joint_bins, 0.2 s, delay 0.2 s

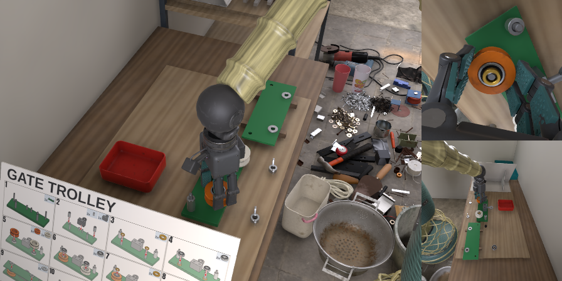R joints 135 7 55 109 -49 -57 22, 586 140 77, -1 0 -100, 80 -61 0, 54. Torso joints 412. Camera 287 699 875, 35 -61 -72, -86 -50 1

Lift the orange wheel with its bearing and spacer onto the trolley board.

118 134 140 129 115 117 56 68 127
